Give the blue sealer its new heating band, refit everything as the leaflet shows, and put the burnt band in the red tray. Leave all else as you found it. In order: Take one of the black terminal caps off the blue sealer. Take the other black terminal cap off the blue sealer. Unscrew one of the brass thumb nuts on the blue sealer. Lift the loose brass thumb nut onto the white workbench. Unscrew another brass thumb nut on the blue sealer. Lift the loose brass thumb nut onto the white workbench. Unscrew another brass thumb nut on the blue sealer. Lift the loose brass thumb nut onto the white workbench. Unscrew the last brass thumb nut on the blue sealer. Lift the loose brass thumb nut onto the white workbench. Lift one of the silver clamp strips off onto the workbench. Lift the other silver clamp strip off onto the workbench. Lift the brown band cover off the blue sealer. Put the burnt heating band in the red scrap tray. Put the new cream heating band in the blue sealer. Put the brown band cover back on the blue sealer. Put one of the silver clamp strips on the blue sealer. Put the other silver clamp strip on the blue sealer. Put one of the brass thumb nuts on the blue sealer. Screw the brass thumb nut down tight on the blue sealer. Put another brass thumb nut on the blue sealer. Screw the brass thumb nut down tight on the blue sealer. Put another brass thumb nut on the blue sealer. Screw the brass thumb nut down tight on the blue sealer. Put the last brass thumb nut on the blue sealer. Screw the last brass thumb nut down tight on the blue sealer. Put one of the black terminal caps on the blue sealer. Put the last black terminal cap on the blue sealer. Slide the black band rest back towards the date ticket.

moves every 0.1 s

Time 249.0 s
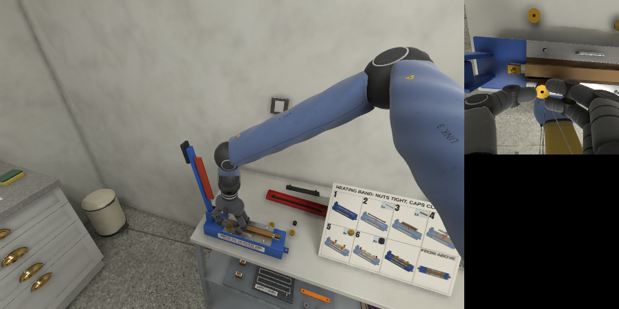C533 R498670380500600500591500458011t500481659i515515660m485515661e585522357

R500500498500548500500
R499500498500548500500
R499500498500548500500e510519502
R499500498500548500500
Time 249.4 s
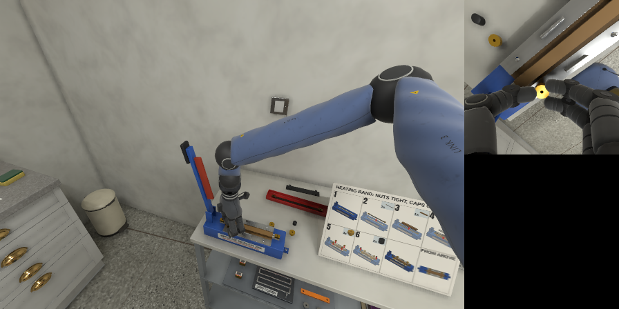C533 R498670380499600500538500408011t500481659i515514660m485515661e590530357

R499500499500548499500
R499500499500549500500
R499500499500549500500e507519501
R499500499500548500500
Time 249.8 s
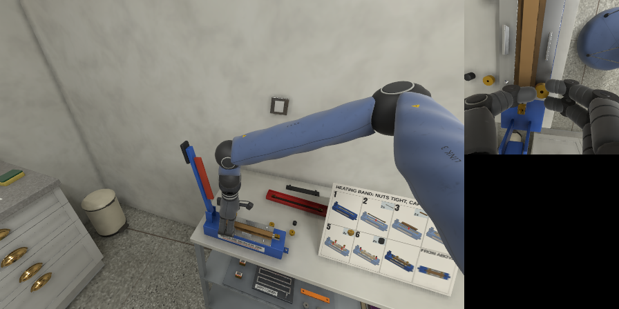C533 R499670380500600500465500406011t500481659i515514660m485515661e593538358

R499500499500548500500
R499500499500548500500e505519501
R499500499500548500500
R498500499500548500500t500507497m500493495e505516500
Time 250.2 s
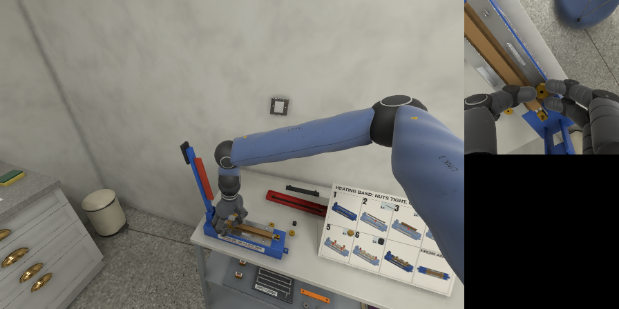C533 R499671380500600500410500456011t500481659i515514660m485515661e596546358

R499500499500548500500
R499500499500548500500
R499500499500548500500e505515500
R499500499500548500500
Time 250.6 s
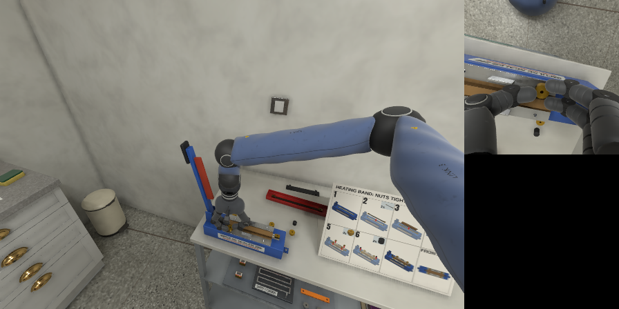C533 R499671380500600500404500528011t500481659i515515660m485515661e598553358

R499500499500548500500
R499500499501548500500e504515499
R499500499501547500500
R499500499500539500500
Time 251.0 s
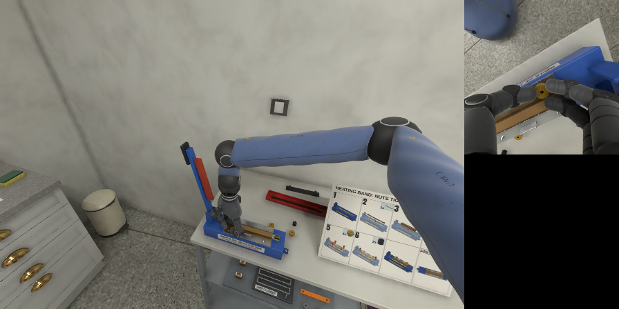C533 R498671380500600500448500585011t500481659i515515660m485515660e599559358

R499500499500520500500
hold
hold
Rt500506497i500495497m500494496e500496500
